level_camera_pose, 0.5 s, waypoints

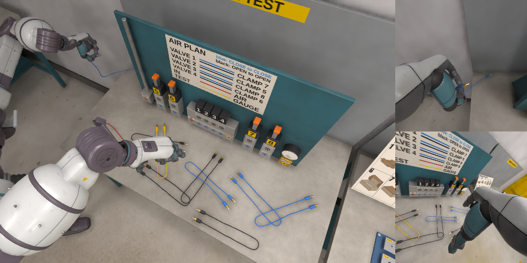R -133 732 287, 0 100 0, 95 0 32, 83, tips 21 -14 152, 22 125 154, 8 54 93. L -533 910 920, 31 95 0, -6 2 -100, 0, tips 25 -43 133, 27 -70 136, 9 -55 79. Base. Camera 1949, -3 88 47, 100 3 0
R467683322500600500595500532083t500500500i500500500m500500500 L367727480531595500494502400000t500500500i500500500m500500500 B500500500

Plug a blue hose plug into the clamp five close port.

R467683322500600500595500532084i500504498m501500501 Lt501496498i501506497m500500501
